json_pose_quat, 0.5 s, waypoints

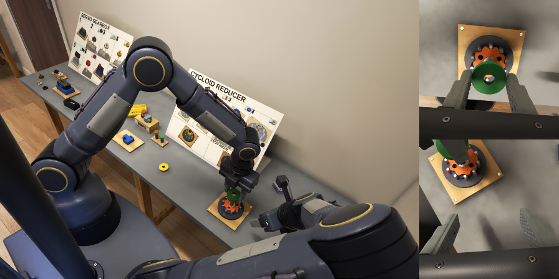R 433 -194 103, 16 45 -88, 94 -35 -1, 79. L 432 -71 99, 0 0 -100, 12 -99 0, 45. Base. Camera -13 -326 809, 54 47 -70, 71 -70 8
{"right": {"position": [0.433, -0.194, 0.103], "rotation": [0.142, -0.796, -0.553, -0.200], "gripper": 0.079}, "left": {"position": [0.432, -0.071, 0.099], "rotation": [0.001, 0.998, 0.059, 0.000], "gripper": 0.045}, "base": [0.000, 0.000, 0.000]}

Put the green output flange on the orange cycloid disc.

{"left": {"position": [0.430, -0.071, 0.089], "rotation": [0.003, 0.998, 0.063, -0.001], "gripper": 0.035}}
